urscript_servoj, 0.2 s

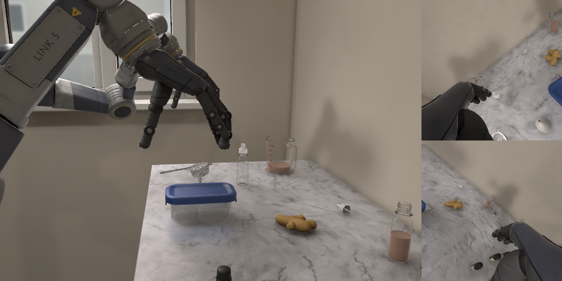R joints 50 82 -43 96 60 -105 27, 521 -282 252, 0 0 -100, 100 0 0, 96, tips 15 -12 123, 21 106 124, 4 106 125, -13 107 122, -28 104 102. L joints 28 83 -43 86 47 -107 34, 572 174 256, 0 0 -100, -100 0 0, 96, tips 15 12 123, 21 -106 124, 4 -106 125, -13 -107 122, -28 -104 102. Torso joints 578. Camera 500 -805 367, 12 97 -22, 99 -12 0
servoj([0.8643, 1.4234, -0.7583, 1.6732, 1.0511, -1.8401, 0.4750]) # right
rq_move(0) # right
set_thumb([0.015, -0.012, 0.123]) # right
set_index([0.021, 0.106, 0.124]) # right
set_middle([0.004, 0.106, 0.125]) # right
set_ring([-0.013, 0.107, 0.122]) # right
set_little([-0.028, 0.104, 0.102]) # right
servoj([0.4819, 1.4444, -0.7524, 1.5045, 0.8207, -1.8713, 0.5899]) # left
rq_move(0) # left
set_thumb([0.015, 0.012, 0.123]) # left
set_index([0.021, -0.106, 0.124]) # left
set_middle([0.004, -0.106, 0.125]) # left
set_ring([-0.013, -0.107, 0.122]) # left
set_little([-0.028, -0.104, 0.102]) # left
set_torso([0.578])

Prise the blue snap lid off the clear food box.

servoj([0.8581, 1.4457, -0.7489, 1.6599, 1.0630, -1.8499, 0.4774]) # right
servoj([0.4743, 1.4639, -0.7425, 1.4901, 0.8268, -1.8824, 0.5871]) # left
set_torso([0.564])
